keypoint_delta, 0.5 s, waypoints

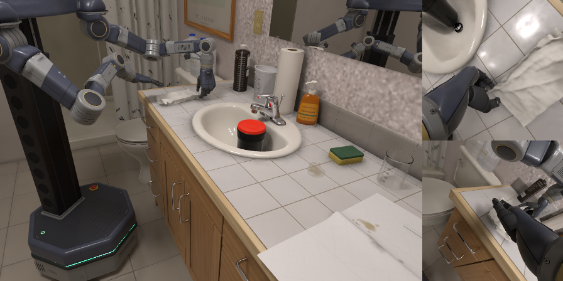R -302 487 1291, 11 99 13, 62 -17 77, 29, tips 56 104 74, 27 145 95, 4 150 106, -18 145 97, -40 123 85. L -44 496 1383, -30 82 49, -32 -57 75, 14, tips 15 -26 124, 15 -68 125, 7 -44 74, -10 -40 66, -22 -39 60. Camera 1324, 2 49 87, 100 -3 0

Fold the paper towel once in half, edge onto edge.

Ri500500500m500503496r500500500l500500500 L521479485499498503502503496t500501500i500500500m500500500r500500500l500500500
